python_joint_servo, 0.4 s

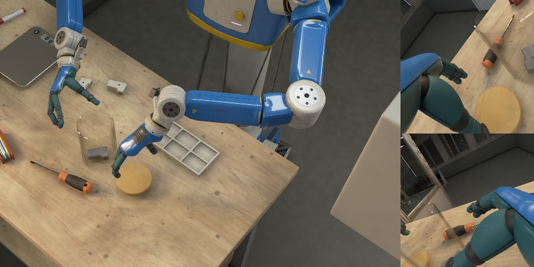R joints 21 72 -40 111 -157 9 -57, 598 -207 1021, 31 88 -37, 94 -33 0, 96, tips 15 -13 123, 21 104 125, 4 106 126. L joints 71 41 -66 92 56 -62 45, 641 14 1012, 0 0 -100, -91 42 0, 96, tips 15 12 123, 21 -106 124, 4 -106 125. Torso joints 671. Camera 1296 509 2305, -52 -25 -82, -51 86 6
right.servo_j([0.369, 1.254, -0.694, 1.930, -2.744, 0.153, -0.988])
right.gripper.move(0.096)
right.move_thumb(0.015, -0.013, 0.123)
right.move_index(0.021, 0.104, 0.125)
right.move_middle(0.004, 0.106, 0.126)
left.servo_j([1.241, 0.716, -1.157, 1.610, 0.969, -1.090, 0.782])
left.gripper.move(0.096)
left.move_thumb(0.015, 0.012, 0.123)
left.move_index(0.021, -0.106, 0.124)
left.move_middle(0.004, -0.106, 0.125)
torso.move(0.671)

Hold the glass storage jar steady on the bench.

right.servo_j([0.283, 1.133, -0.616, 1.878, -2.767, 0.105, -1.040])
right.move_thumb(0.016, -0.012, 0.123)
right.move_index(0.021, 0.106, 0.125)
left.servo_j([1.210, 0.686, -1.175, 1.584, 0.923, -1.058, 0.794])
